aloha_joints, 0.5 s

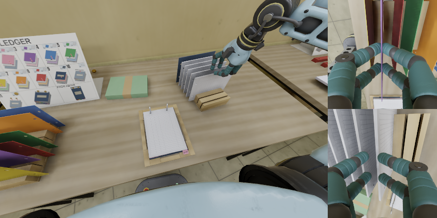R joints -30 112 46 112 -76 79 28, 476 -314 171, 32 5 -95, -94 -15 -32, 12, tips 19 -27 131, 19 1 127, -19 1 127, -19 -27 131. L joints 51 128 -32 117 -58 100 6, 263 466 211, 0 0 -100, 100 4 0, 0, tips 19 4 130, 19 -7 130, -19 -6 130, -19 5 130. Torso joints 606. Base. Camera 124 -12 447, 59 -11 -80, -18 -98 0
[0.885, 2.232, -0.550, 2.037, -1.007, 1.753, 0.109, 0.00, 0.019, 0.004, 0.130, 0.019, -0.007, 0.130, -0.019, -0.006, 0.130, -0.019, 0.005, 0.130, -0.522, 1.952, 0.807, 1.947, -1.324, 1.383, 0.486, 0.11, 0.019, -0.027, 0.131, 0.019, 0.001, 0.127, -0.019, 0.001, 0.127, -0.019, -0.027, 0.131, 0.606, 0.000, 0.000, 0.000]

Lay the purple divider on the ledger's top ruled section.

[0.630, 2.245, -0.036, 2.117, -0.727, 1.794, 0.453, 0.00, 0.019, -0.016, 0.117, 0.019, 0.026, 0.106, -0.019, 0.026, 0.107, -0.019, -0.027, 0.106, -0.522, 1.951, 0.807, 1.947, -1.324, 1.383, 0.486, 0.11, 0.019, -0.028, 0.131, 0.019, 0.001, 0.126, -0.019, 0.001, 0.127, -0.019, -0.027, 0.132, 0.606, 0.000, 0.000, 0.000]
